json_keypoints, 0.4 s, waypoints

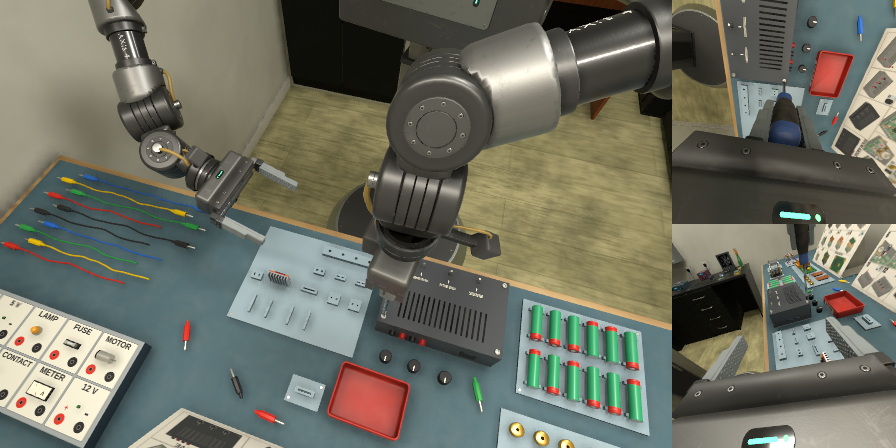R 513 -85 164, -11 96 -26, 99 11 0, 110. L 556 154 225, 0 0 -100, 100 8 0, 29. Base. Camera 777 200 719, -45 -28 -85, -50 86 -2
{"right": {"points": [525.5, -200.6, 195.2, 447.9, -92.6, 164.6, 577.1, -78.1, 164.2]}, "left": {"points": [556.7, 154.7, 345.0, 580.8, 156.4, 225.0, 531.9, 152.2, 225.1]}, "base": [0.0, 0.0, 0.000]}

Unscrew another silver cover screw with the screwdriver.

{"right": {"points": [525.6, -200.5, 195.3, 448.0, -92.4, 164.7, 577.2, -78.0, 164.3]}, "left": {"points": [556.3, 154.1, 346.0, 563.5, 147.1, 226.0, 549.0, 160.8, 226.0]}}
